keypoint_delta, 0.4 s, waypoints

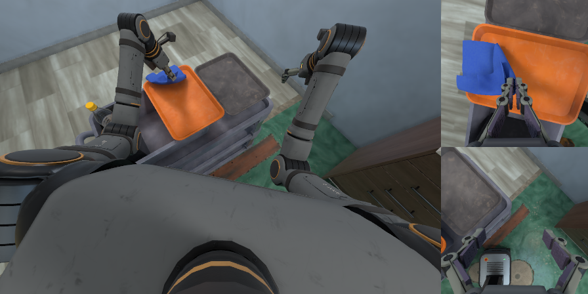R 296 425 422, 14 90 42, 98 -5 -21, 106. L -216 493 525, 14 96 23, 73 6 -68, 3. Camera 1526, 0 93 36, 100 0 0

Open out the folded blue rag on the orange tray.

R500500500501500500501500500 L559558412509501486503504493
